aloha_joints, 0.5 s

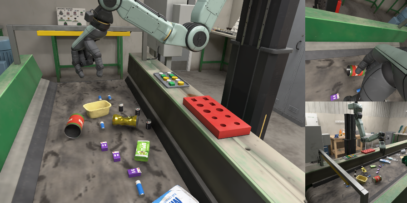R joints 3 18 100 -16 -99 43, 630 -63 345, -10 20 -98, 62 -76 -22, 41, tips 19 15 149, 20 97 150, 8 52 88, -14 48 78. Torso joints 830. Base. Camera 761 720 590, -40 -82 -41, -90 42 5
[0.058, 0.315, 1.739, -0.288, -1.720, 0.758, 0.35, 0.019, 0.015, 0.149, 0.020, 0.097, 0.150, 0.008, 0.052, 0.088, -0.014, 0.048, 0.078, 0.830, 0.000, 0.000, 0.000]

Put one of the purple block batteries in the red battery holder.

[-0.090, 0.252, 1.687, -0.422, -1.736, 1.154, 0.29, 0.019, 0.020, 0.149, 0.019, 0.091, 0.150, 0.008, 0.052, 0.090, -0.014, 0.048, 0.080, 0.830, 0.000, 0.000, 0.000]
